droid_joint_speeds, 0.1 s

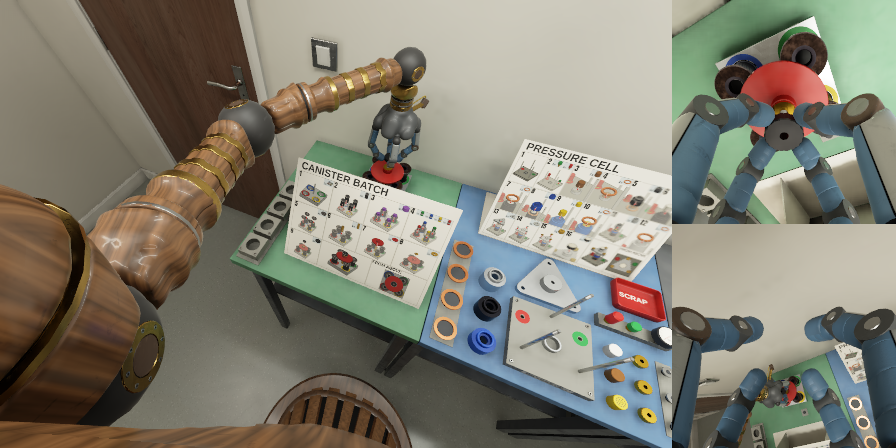R joints 52 116 -48 93 82 -95 -144, 744 -255 1682, 77 0 -64, -63 -19 -75, 60, tips 0 -40 179, 39 0 178, 0 40 179, -39 0 179. L joints 18 75 -79 65 71 -93 147, 832 76 998, 0 1 -100, 22 -98 -1, 32, tips 0 26 178, 26 0 178, 0 -25 178, -25 0 177. Torso joints 407. Base. Camera 107 21 1641, 54 18 -82, 31 -95 0

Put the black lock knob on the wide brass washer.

[0.00, 0.00, 0.00, 0.00, 0.00, 0.00, 0.00, 0.69, 0.000, 0.000, 0.000, 0.000, 0.000, 0.000, 0.000, 0.000, 0.000, 0.000, 0.000, 0.000, -0.01, -0.10, -0.02, -0.04, -0.08, 0.08, -0.03, 0.91, 0.000, 0.000, 0.000, 0.000, 0.000, 0.000, 0.000, 0.000, 0.000, 0.000, 0.000, 0.000, 0.000, 0.000, 0.000, 0.00]
